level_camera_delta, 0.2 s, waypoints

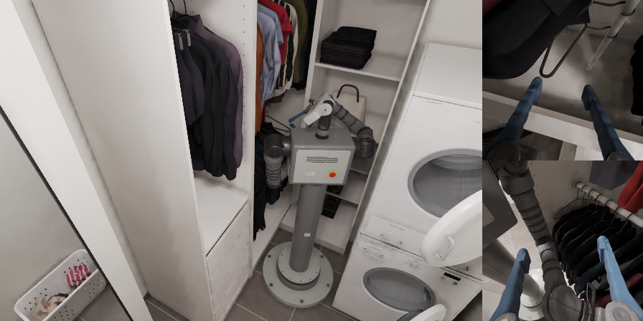R 346 1088 1664, -75 50 -44, -56 -13 82, 124. L 364 1298 1928, -16 16 97, -7 -99 15, 75. Camera 2230, -1 63 77, 100 1 0

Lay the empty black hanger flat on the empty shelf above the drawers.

R500500500 L498506532483503494500
